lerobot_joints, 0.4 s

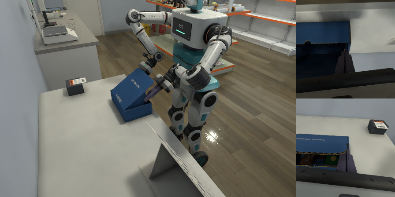R joints 100 5 -147 127 -165 87 155, 462 -91 897, 85 6 -53, 1 -100 -9, 2. L joints 71 34 -120 132 -3 -99 122, 442 143 898, 84 6 -53, -12 99 -9, 2. Torso joints 409. Base. Camera 761 954 1522, -31 -75 -58, -92 39 -1
{"right_j1.pos": 99.7, "right_j2.pos": 4.6, "right_j3.pos": -147.1, "right_j4.pos": 126.9, "right_j5.pos": -164.8, "right_j6.pos": 86.9, "right_j7.pos": 155.4, "right_grip.pos": 1, "left_j1.pos": 70.5, "left_j2.pos": 34.4, "left_j3.pos": -119.7, "left_j4.pos": 131.7, "left_j5.pos": -3.3, "left_j6.pos": -98.6, "left_j7.pos": 122.0, "left_grip.pos": 1, "t1.pos": 408.5, "forward.pos": 0.0, "left.pos": 0.0, "turn_left.pos": 0.0}

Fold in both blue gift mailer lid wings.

{"right_j1.pos": 99.7, "right_j2.pos": 4.4, "right_j3.pos": -146.9, "right_j4.pos": 126.8, "right_j5.pos": -164.4, "right_j6.pos": 87.0, "right_j7.pos": 155.3, "right_grip.pos": 21, "left_j1.pos": 70.4, "left_j2.pos": 34.1, "left_j3.pos": -119.8, "left_j4.pos": 131.6, "left_j5.pos": -3.7, "left_j6.pos": -99.1, "left_j7.pos": 122.1, "left_grip.pos": 19, "t1.pos": 408.5, "forward.pos": 0.0, "left.pos": 0.0, "turn_left.pos": 0.0}
